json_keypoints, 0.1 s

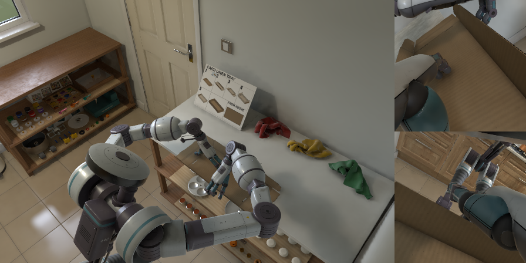R 601 -108 814, -10 1 -99, -99 9 10, 0, tips 83 118 99, 33 100 130, 7 105 137. L 703 74 797, 1 -1 -100, 0 100 -1, 119, tips 22 44 130, 30 -159 130, 6 -161 131. Base. Camera -144 -809 2293, 47 53 -71, 71 -70 -6
{"right": {"points": [613.3, -109.1, 932.9, 610.7, -109.3, 812.5, 590.8, -107.5, 814.6], "thumb": [83.3, 117.6, 98.8], "index": [32.7, 99.9, 129.6], "middle": [6.5, 104.8, 137.4]}, "left": {"points": [701.9, 75.9, 917.2, 702.9, 143.7, 796.3, 703.1, 4.7, 798.2], "thumb": [21.7, 44.3, 130.1], "index": [30.3, -159.5, 130.4], "middle": [6.1, -160.7, 131.3]}, "base": [0.0, 0.0, 0.000]}

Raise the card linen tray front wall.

{"right": {"points": [614.8, -108.6, 932.0, 611.9, -108.9, 811.6, 592.1, -107.1, 813.8], "thumb": [83.8, 117.2, 98.9], "index": [32.8, 99.3, 129.2], "middle": [6.6, 104.3, 136.8]}, "left": {"points": [700.3, 74.9, 907.3, 701.0, 146.9, 788.7, 698.1, 7.9, 785.8], "thumb": [23.9, 42.4, 132.0], "index": [29.9, -159.4, 130.1], "middle": [11.5, -149.5, 138.3]}, "base": [0.0, 0.1, 0.000]}
